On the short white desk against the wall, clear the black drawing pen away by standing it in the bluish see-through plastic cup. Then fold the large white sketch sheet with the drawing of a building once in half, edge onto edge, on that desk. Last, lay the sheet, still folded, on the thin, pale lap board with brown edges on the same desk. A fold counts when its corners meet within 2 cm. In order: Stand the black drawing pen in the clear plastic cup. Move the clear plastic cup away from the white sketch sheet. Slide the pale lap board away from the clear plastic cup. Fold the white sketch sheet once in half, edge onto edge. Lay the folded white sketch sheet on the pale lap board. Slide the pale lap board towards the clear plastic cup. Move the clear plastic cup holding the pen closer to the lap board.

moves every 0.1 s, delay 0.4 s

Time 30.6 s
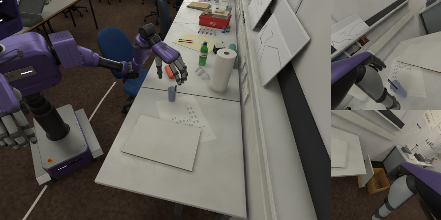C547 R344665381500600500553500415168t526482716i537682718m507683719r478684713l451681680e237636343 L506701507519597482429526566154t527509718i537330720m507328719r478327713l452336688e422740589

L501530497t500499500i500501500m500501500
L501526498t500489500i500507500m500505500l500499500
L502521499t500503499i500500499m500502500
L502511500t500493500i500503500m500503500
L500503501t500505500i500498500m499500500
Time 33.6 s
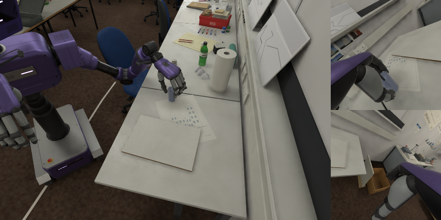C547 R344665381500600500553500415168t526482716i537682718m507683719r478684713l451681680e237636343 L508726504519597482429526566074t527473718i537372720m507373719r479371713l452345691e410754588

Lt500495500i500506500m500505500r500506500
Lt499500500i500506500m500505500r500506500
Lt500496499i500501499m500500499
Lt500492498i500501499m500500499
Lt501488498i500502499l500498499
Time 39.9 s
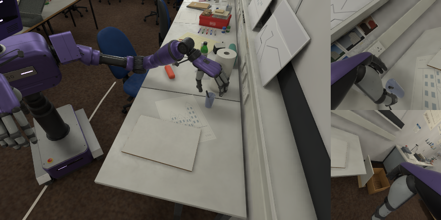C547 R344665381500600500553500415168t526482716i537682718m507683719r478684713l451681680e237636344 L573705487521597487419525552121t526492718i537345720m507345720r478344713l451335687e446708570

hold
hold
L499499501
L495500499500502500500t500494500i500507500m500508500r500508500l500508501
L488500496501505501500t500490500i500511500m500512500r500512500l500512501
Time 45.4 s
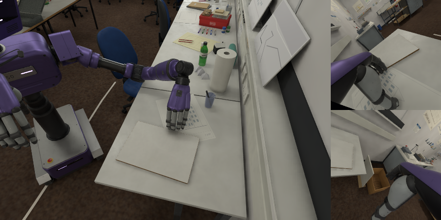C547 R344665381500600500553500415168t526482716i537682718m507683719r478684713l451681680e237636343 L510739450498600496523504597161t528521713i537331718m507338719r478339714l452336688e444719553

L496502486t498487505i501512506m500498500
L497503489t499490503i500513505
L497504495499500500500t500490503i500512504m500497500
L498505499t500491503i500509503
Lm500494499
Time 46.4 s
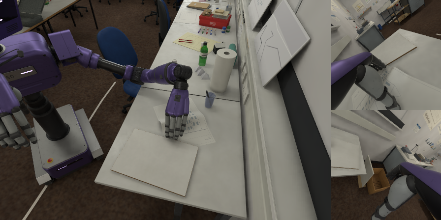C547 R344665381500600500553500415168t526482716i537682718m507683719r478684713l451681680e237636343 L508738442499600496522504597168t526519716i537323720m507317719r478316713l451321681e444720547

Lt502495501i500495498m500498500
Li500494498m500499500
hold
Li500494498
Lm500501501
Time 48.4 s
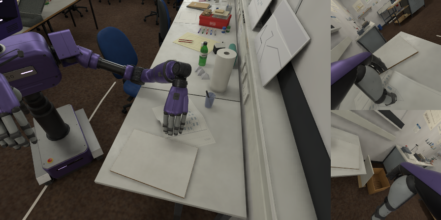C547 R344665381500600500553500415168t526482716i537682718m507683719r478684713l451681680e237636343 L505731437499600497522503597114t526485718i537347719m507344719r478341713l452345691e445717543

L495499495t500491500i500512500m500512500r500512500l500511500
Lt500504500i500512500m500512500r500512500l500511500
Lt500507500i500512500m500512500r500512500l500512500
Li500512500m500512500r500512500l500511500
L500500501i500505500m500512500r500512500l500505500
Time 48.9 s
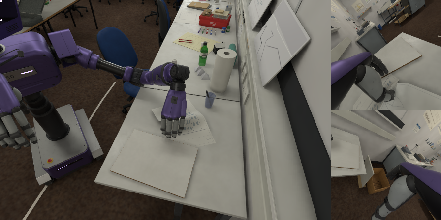C547 R344665381500600500553500415168t526482716i537682718m507683719r478684713l451681680e237636344 L502730430499600497522503597077t526471718i537370719m507366719r478363713l452368691e445717538

Li500505500m500505500r500511500l500503500
Lm500505500r500506500
L499500501t501487499i500504499m500501499r500506500l500504500
Lt500491500i500501500m500502500r500501500l500501500
Lt500486500
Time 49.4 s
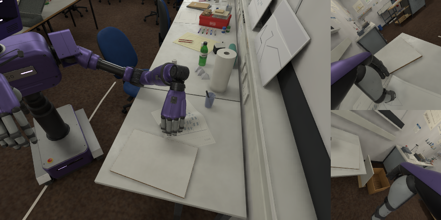C547 R344665381500600500553500415168t526482716i537682718m507683719r478684713l451681680e237636343 L502731430499600496522504597067t526478718i537385719m507385719r478384713l452382691e445717538

Lt500485500
Lt500484500l500499500
Lt500496500i500502500m500501500r500501500l500501500
Lt501487497i500510498m500506499r500508500l500508500
Lt500495500i500499500m499500500r500499500l500499500
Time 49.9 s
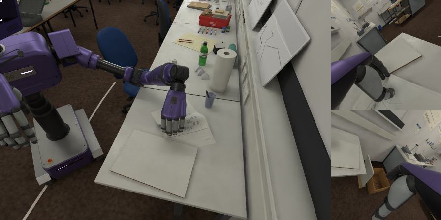C547 R344665381500600500553500415168t526482716i537682718m507683719r478684713l451681680e237636343 L502731430499600496522504597048t526461718i537387719m507387719r478387713l452384691e445717538

Lt500491499i500502500m500501500r500503500l500503500
Lt501487497i500505498m500502499r500503500l500503500
Lt501486497i500509498m500505499r500506500l500506500
Lt500495499i500504499
Lt499502501i500500501m500501500r500503500l500502500
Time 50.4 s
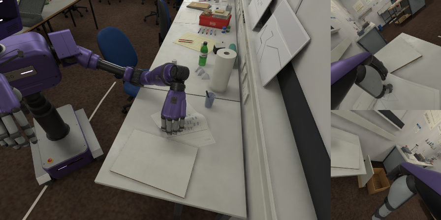C547 R344665381500600500553500415168t526482716i537682718m507683719r478684713l451681680e237636343 L502731430499600496522504597032t527448717i537390719m507389719r478389713l451386691e445717538

Lt499505502m500500501r500503500l500503500
Lt499506502i500499501
Lm500501501r500502500l501502500
Lr500502500l501502500
Lm500501500
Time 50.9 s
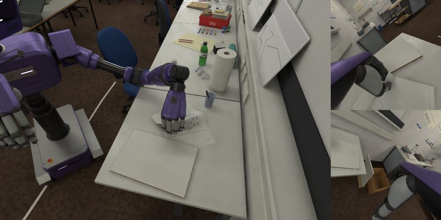C547 R344665381500600500553500415168t526482716i537682718m507683719r478684713l451681680e237636343 L502731430499600496522504597018t527439716i537397718m507393718r478397713l451393691e445717538

Lt500501501
Lt500502501l500501500
Lr500501500
Li500501501m500501500
Ll500501500
Lm500501500r500501500
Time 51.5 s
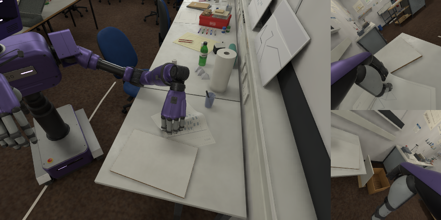C547 R344665381500600500553500415168t526482716i537682718m507683719r478684713l451681680e237636343 L502731430499600496522504597023t526444717i537396719m507394719r478399713l452396691e445717538

Lt500499500i500501500m500501500r500502500l500501500
Lm500501500l500501500
Lm500501500
Lt500499500i500501500m500501500l500501500
hold
Lt500498500i500502500m500501500r500501500l500501500
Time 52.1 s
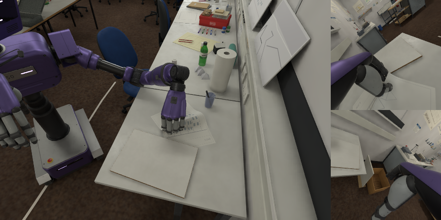C547 R344665381500600500553500415168t526482716i537682718m507683719r478684713l451681680e237636343 L502731430499600496522504597022t526445718i537397720m507396719r478402713l452398691e445717538

hold
Lm500501500l500501500
Lt500498499i500502499m500501500r500501500l500501500
Lm500501500l500501500
Lt500498500r500501500
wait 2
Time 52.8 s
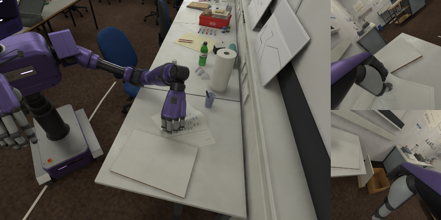C547 R344665381500600500553500415168t526482716i537682718m507683719r478684713l451681680e237636343 L502731430499600496522504597020t527444718i537398720m507398719r478403713l452400691e445717538

Li500501500m500501500l500501500
hold
Li500502500r500501500
Lt500498500
Lm500501500
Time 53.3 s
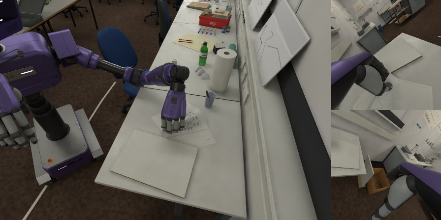C547 R344665381500600500553500415168t526482716i537682718m507683719r478684713l451681680e237636343 L502731430499600496522504597017t527442718i537399719m507398719r478404713l452400691e445717538

Lr500501500l500501500
Lt500498499i500502499m500501500
Lm500501500r500501500l500501500
Lt500498499i500502500
hold
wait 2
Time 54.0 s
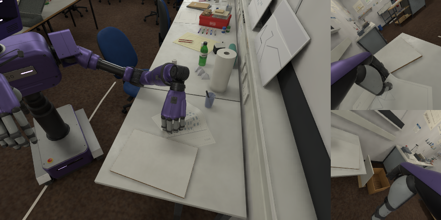C547 R344665381500600500553500415168t526482716i537682718m507683719r478684713l451681680e237636343 L502731430499600496522504597015t527442718i537401719m507400719r478406713l452402691e445717538

hold
hold
hold
hold
hold
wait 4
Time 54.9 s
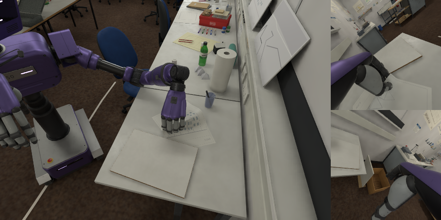C547 R344665381500600500553500415168t526482716i537682718m507683719r478684713l451681680e237636343 L502731430499600496522504597014t527441717i537401720m507401719r478406713l452403691e445717538

L501496508t499501501i500499500m500498501r500498500l500498500
L503493516t499514501i500484501m500483502r499481502l498482503
L505489523t499531501i500470501m500472501r499460501l498462502
L506486526t500537500i500466500m500468500r500457499l501457499
L507480529t500525499i500478499m500480499
L506477532i500484499m500483499r501487499l502486498e507482512
L505480536502500500500i500491499e508478522
L502487540e505484524
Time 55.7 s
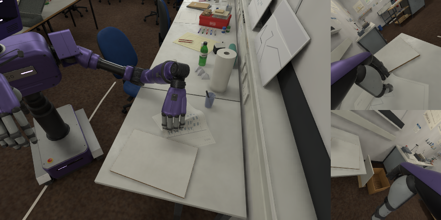C547 R344665381500600500553500415168t526482716i537682718m507683719r478684713l451681680e237636343 L504728436500600496522504597061t526464719i537377721m507377720r477375715l449372694e446716544

L498497541503500500500
L495506542504500500500
L493510543505500500500
L494510544506500500500
L493510545506500500500
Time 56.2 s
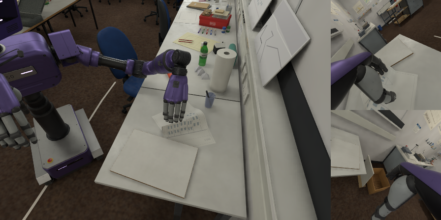C547 R344665381500600500553500415168t526482716i537682718m507683719r478684713l451681680e237636343 L506719454501600497523503597100t526482718i537355719m507355719r478355713l452350691e447710561

L492510543506500501500
L491510536506501502500e497493518
L492508526506501502500e500485516
L494505514e504485505
Le506489494
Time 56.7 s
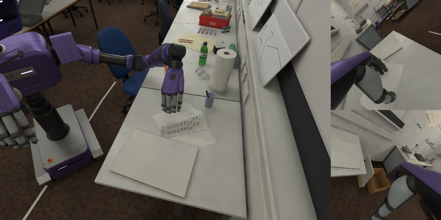C547 R344665381500600500553500415168t526482716i537682718m507683719r478684713l451681680e237636343 L503723477506600502522497598100t526482718i537355719m507355719r478354713l452350691e441712582

hold
hold
hold
hold
hold
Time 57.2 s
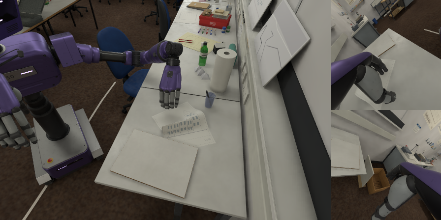C547 R344665381500600500553500415168t526482716i537682718m507683719r478684713l451681680e237636343 L501726487505600507522492597100t526482718i537355719m507355719r478354713l452350691e440708588

hold
hold
hold
hold
hold
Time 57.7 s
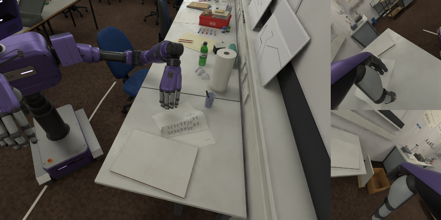C547 R344665381500600500553500415168t526482716i537682718m507683719r478684713l451681680e237636343 L501726487504600508522491597100t526482718i537355719m507355719r478354713l452350691e440708588

hold
hold
hold
hold
hold
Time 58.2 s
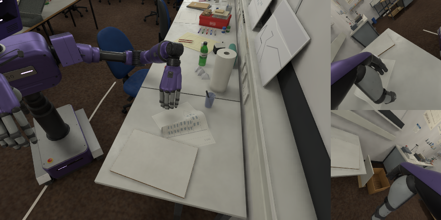C547 R344665381500600500553500415168t526482716i537682718m507683719r478684713l451681680e237636343 L501726487504600508522491597100t526482718i537355719m507355719r478354713l452350691e440708588

hold
L505505501501500500500
L511511501502500500500
L514517501503500500500
L512518501502500499500
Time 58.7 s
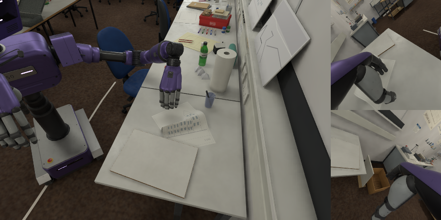C547 R344665381500600500553500415168t526482716i537682718m507683719r478684713l451681680e237636343 L501726487504600508522491597100t526482718i537355719m507355719r478354713l452350691e440708588

L506515502
L500511503
L498506503
hold
hold
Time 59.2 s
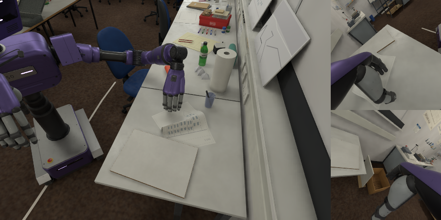C547 R344665381500600500553500415168t526482716i537682718m507683719r478684713l451681680e237636343 L507733487504599513523487596100t526482718i537355719m507355719r479354713l452350691e442706586

hold
hold
hold
L498499502
hold
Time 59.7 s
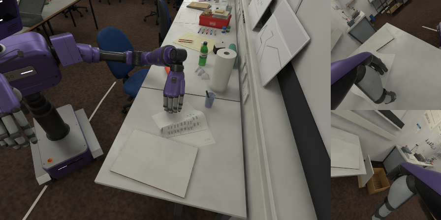C547 R344665381500600500553500415168t526482716i537682718m507683719r478684713l451681680e237636343 L507736487505599512523487597100t526482718i537355719m507355719r479354713l452350691e441708587

hold
hold
hold
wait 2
L498502502
L499505502
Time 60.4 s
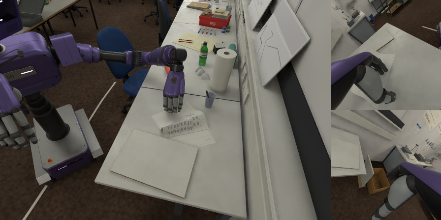C547 R344665381500600500553500415168t526482716i537682718m507683719r478684713l451681680e237636343 L507736487505599512523487597100t526482718i537355719m507355719r479354713l452350691e441708587

L499507502
L499508502
hold
hold
L499507502i500498501
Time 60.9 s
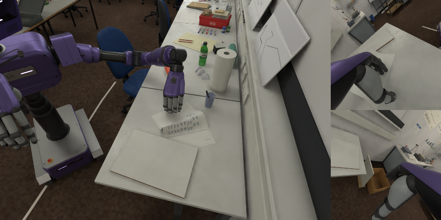C547 R344665381500600500553500415168t526482716i537682718m507683719r478684713l451681680e237636343 L506736487505599511523488597100t526482718i537356719m507355719r479354713l452350691e441708587

hold
Li499497501
hold
L499507502
L500507508503501499500i500496500
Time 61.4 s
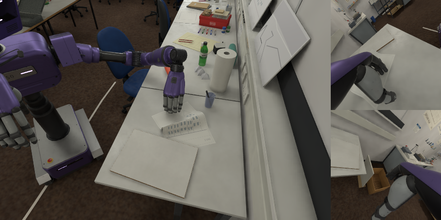C547 R344665381500600500553500415168t526482716i537682718m507683719r478684713l451681680e237636343 L506737487504599509523490597100t526482718i537357719m507355719r479354713l452350691e440709588

L500507515504503499500
L500507520504504499500
L500506522504505499500
L500506523505506499500i501506501
L500506522505506499500i501507501
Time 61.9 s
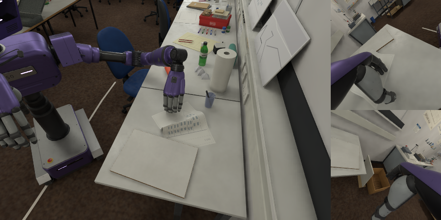C547 R344665381500600500553500415168t526482716i537682718m507683719r478684713l451681680e237636343 L507737489504600509524490597102t526482718i536351719m507355719r479354713l452350691e440709588

L500506522506506499500i501509500
L500506522506506499500i501510500
L499505522506505499500i501509500
L498505521505504500500i501508500
L498505520i500506500
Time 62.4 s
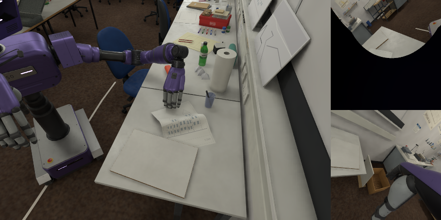C547 R344665381500600500553500415168t526482716i537682718m507683719r478684713l451681680e237636343 L508736500507599508533490594103t526482718i536350720m507355719r479354713l452350691e438709593

L497505519
L496505519
L497505518505501499500
L497505518i501503500
L497505519i501502500
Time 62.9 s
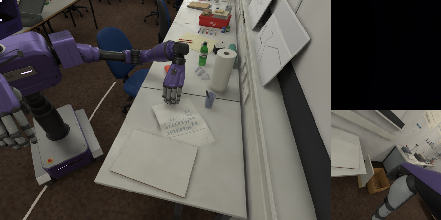C547 R344665381500600500553500415168t526482716i537682718m507683719r478684713l451681680e237636343 L508736510507599508538490592100t526482718i536356719m507355719r479354713l452350691e436710596

L497505518
L498505517i501501501
L498505512i501501501
hold
Li501502500
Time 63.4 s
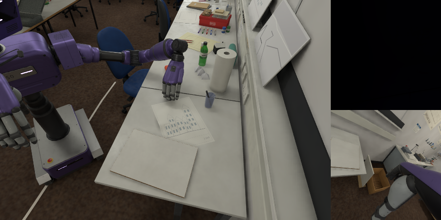C547 R344665381500600500553500415168t526482716i537682718m507683719r478684713l451681680e237636343 L507736520508599509537489592099t526482718i537357719m507355719r479354713l452350691e433714599

hold
hold
hold
hold
L499496502t500498500i501503500m500502500r500502500e507480503
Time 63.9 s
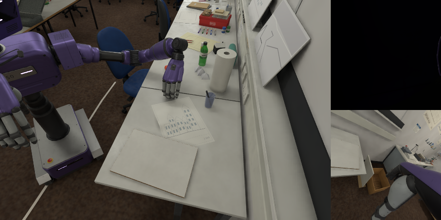C547 R344665381500600500553500415168t526482716i537682718m507683719r478684713l451681680e237636343 L507736523507599510538488592100t526482718i537356719m507355719r479354713l452350691e433714600

L500486501t500490500i500510500m500510500r500510500l500509500
L498474495t500488500i500512500m500512500r500512500l500511500
L496470485500500499500t500489500i500512500m500512500r500512500l500510499
L495481470499499500500t500490500i500512500m500512500r500512500l500510500
L495494458498498501500t500491500i500512500m500512500r500512500l500511500
L495502454497497501500t500490500i500512500m500512500r500513500l500512500
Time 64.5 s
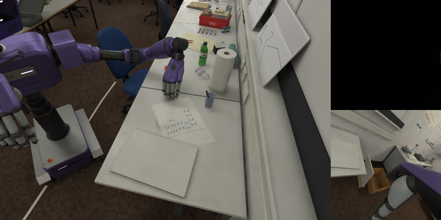C547 R344665381500600500553500415168t526482716i537682718m507683719r478684713l451681680e237636344 L508733523507599512538486591087t526475718i537363719m507362719r479361713l452357692e435708601

L495501456494497500500t500490500i500513500m500513500r500513500l500511500
L495501457492497499500t500489500i500513500m500513500r500513500l500512500
L496503457492497499500t500489500i500506500m500506500r500506500l500512500
L496505456492498499500t500489500i500505500m500506500r500505500l500505500
L496502456492498499500t500498499i500503499m500502499l500505500
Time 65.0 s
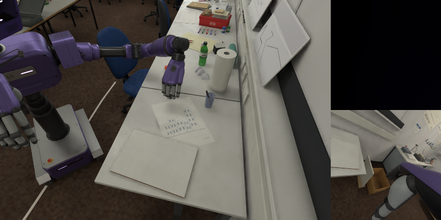C547 R344665381500600500553500415168t526482716i537682718m507683719r478684713l451681680e237636343 L505727504504599515536484592050t526459718i537383720m507382720r479382713l452375691e441694596

L495499456493498500500t501491497i499508498m500506498
L495499454493497500500t500496500i500501500m500501500e508513466
L496503451494497499500t501491498i500503499m500502499e506515464
L496503450494497499500t501482495i500508497m500504498e505518459
L496501449494497499500t499502501i500498501m500499501
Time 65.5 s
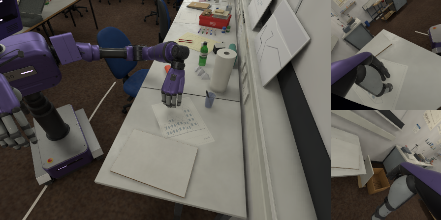C547 R344665381500600500553500415168t526482716i537682718m507683719r478684713l451681680e237636343 L504728483503599511533489594025t526445718i537395719m507394719r479393713l452388691e445697586

L494501448494497499500t500500501i500499501m500500501
L492503446494498499500t499511503i500493502m500497501
L492504446494498499500t500505502
L494504449495497499500m500498501
L495510462495498499500
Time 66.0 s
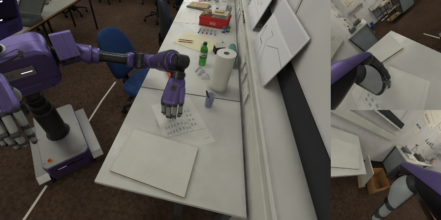C547 R344665381500600500553500415168t526482716i537682718m507683719r478684713l451681680e237636343 L502729454500600506528495596010t527435716i537399718m507397718r479394713l452390691e449703563

L497518477
L499522490496499498500
L499521497497499499500
L498517501
L498519501t500501500
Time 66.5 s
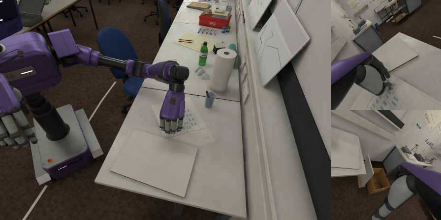C547 R344665380500600500553500415168t526482716i537682718m507683719r478684713l451681680e237636343 L500734429498600501524499597020t526441718i537395719m507394720r479394713l452390691e449708547

L499520500
Lt500503501
hold
hold
Lt501503501
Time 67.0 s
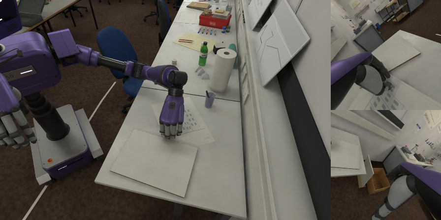C547 R343664381500600500553500415168t526482716i537682718m507683719r478684713l451681680e237636343 L500738428500600500523500597019t526439717i537395719m507395720r479394713l452390691e448710548

Lt501504501
hold
L499517500
L499513500t501504502i500499501
L499510500
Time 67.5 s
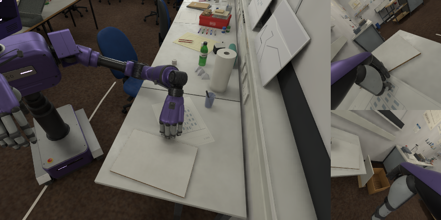C547 R343665381500600500553500415168t526482716i537682718m507683719r478684713l451681680e237636343 L500738428500600500523500597019t526440717i537395719m507395719r479394713l452390691e448710548

L499509500
Lt501505502
hold
hold
Lt501505501
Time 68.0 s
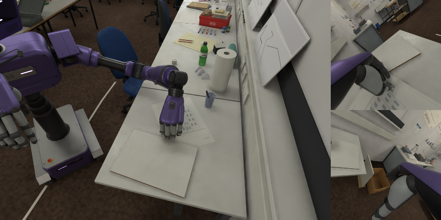C547 R344665381500600500553500415168t526482716i537682718m507683719r478684713l451681680e237636343 L500738428500600500524500597019t526440717i537396720m507395719r479394713l452390691e448710548

hold
hold
L498509499497500501500t501513501i500492500m500493500r500493500l500493500
L497508494495499501500t501524501i500480500m500484500r500487499l501486500
L496508490494499501500t501535500i500479499m500478500r500487499l500478500
L496508489t501540499i500475501m500477500r500482500l501479500
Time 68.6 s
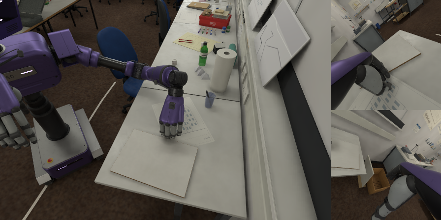C547 R344665381500600500553500415168t526482716i537682718m507683719r478684713l451681680e237636343 L500738428500600500524500597020t526441718i537395720m507395719r479394713l452390691e448710548

L496508489t502544497i500480500m500476500r500474501l501480500
L496508488498500501500t501545495i500470500m500476500r500479502l501479500
L495507488t504547494i500463498m500479501r500471500l500479498
L495506489t498544493i500459497m500469499r500474500l500480494
L496505488497499500500t500540491i500453492m500471499r500474498l499478490
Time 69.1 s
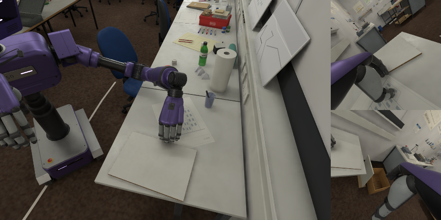C547 R344665381500600500553500415168t526482716i537682718m507683719r478684713l451681680e237636343 L499738422499600495523505597089t527480716i537367719m507363719r478366713l453360692e447712546

L496503488t500511499m500481499r500483499l498483492
L496501490t502495503i500487496m500494500r500488499
Lt501488505i500512505
Lt500482507i500517507m500501500
Lt500481507i500513505
